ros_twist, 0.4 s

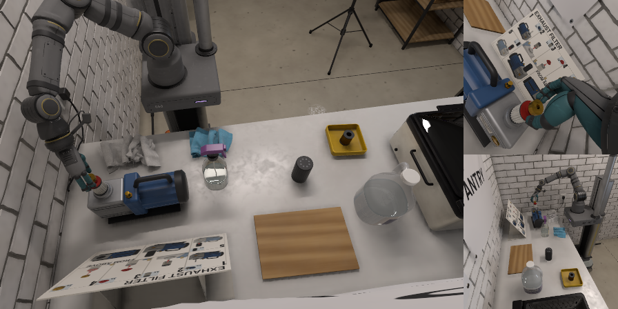R 491 -215 231, -1 -1 -100, 96 28 -1, 38, tips 13 14 104, 18 65 105, 4 64 105. Base. Camera 882 142 923, -51 6 -86, 14 99 -2

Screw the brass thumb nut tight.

twist: {linear: {x: 0.001, y: 0.001, z: -0.001}, angular: {x: -0.01, y: -0.01, z: 1.97}}
gripper: {position: 0.038}
thumb: {thumb_x: 0.000, thumb_y: 0.000, thumb_z: 0.000}
index: {index_x: 0.000, index_y: 0.000, index_z: 0.000}
middle: {middle_x: 0.000, middle_y: 0.000, middle_z: 0.000}
cmd_vel: {linear: {x: 0.000, y: 0.000}, angular: {z: 0.000}}
